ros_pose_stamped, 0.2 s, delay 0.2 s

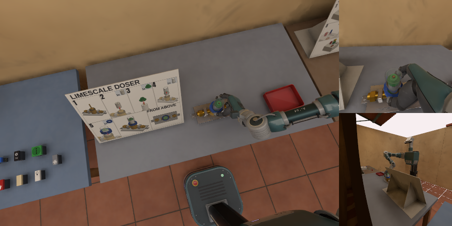R 510 -20 77, 23 50 -84, 91 -42 0, 50, tips 14 14 124, 23 78 126, 6 79 125, -10 43 56, -22 42 51. Base. Camera 329 243 832, 27 -6 -96, -25 -97 -1
pose: {position: {x: 0.5103, y: -0.0205, z: 0.0767}, orientation: {x: -0.808, y: -0.516, z: -0.242, w: 0.153}}
gripper: {position: 0.0497}
thumb: {thumb_x: 0.0143, thumb_y: 0.0138, thumb_z: 0.1242}
index: {index_x: 0.0235, index_y: 0.0783, index_z: 0.1256}
middle: {middle_x: 0.0057, middle_y: 0.0788, middle_z: 0.1254}
ring: {ring_x: -0.0104, ring_y: 0.0425, ring_z: 0.0558}
little: {little_x: -0.0219, little_y: 0.0416, little_z: 0.0507}
base: {forward: 0.0000, left: 0.0000, turn_left: 0.000}

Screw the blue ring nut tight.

pose: {position: {x: 0.5090, y: -0.0188, z: 0.0762}, orientation: {x: -0.878, y: -0.386, z: -0.259, w: 0.117}}
gripper: {position: 0.0349}
thumb: {thumb_x: 0.0170, thumb_y: 0.0449, thumb_z: 0.1173}
index: {index_x: 0.0217, index_y: 0.0603, index_z: 0.1223}
middle: {middle_x: 0.0055, middle_y: 0.0619, middle_z: 0.1205}
ring: {ring_x: -0.0106, ring_y: 0.0428, ring_z: 0.0555}
little: {little_x: -0.0215, little_y: 0.0416, little_z: 0.0507}
